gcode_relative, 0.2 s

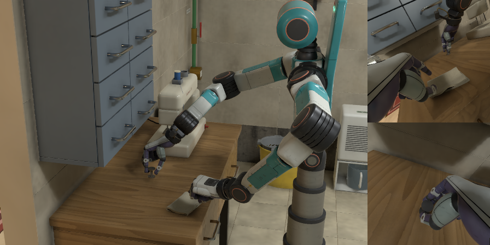R 573 155 53, 5 38 -92, 99 -16 -1, 21, tips 14 27 122, 24 62 123, 6 64 123, -8 28 64, -17 31 56. L 355 343 66, 40 -34 -85, -85 20 -48, 2, tips 17 -38 122, 21 -80 123, 5 -29 85, -8 -26 73, -17 -29 64. Camera 34 1845 905, 22 -91 -35, -97 -24 0

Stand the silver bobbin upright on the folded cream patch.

T1 G91 G1 X-34.1 Y26.8 Z6.3 A-0.3 B0.7 C2.6 S6.4
T2 G91 G1 X0.8 Y37.4 Z20.5 A0.0 B0.0 C0.0 S2.1
